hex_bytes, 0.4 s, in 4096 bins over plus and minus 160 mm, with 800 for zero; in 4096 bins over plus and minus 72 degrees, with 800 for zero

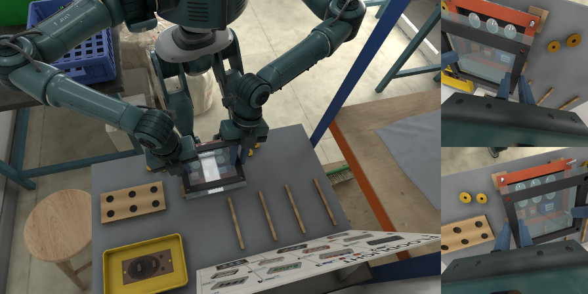R -81 646 303, 17 98 4, 95 -18 24, 18. L 62 643 335, -9 94 -32, 96 17 24, 18. Base. Camera 738, 2 86 50, 100 -3 0

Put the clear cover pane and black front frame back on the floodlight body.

83C803805800800800E0F83D7FD7F6800800800E29800800800
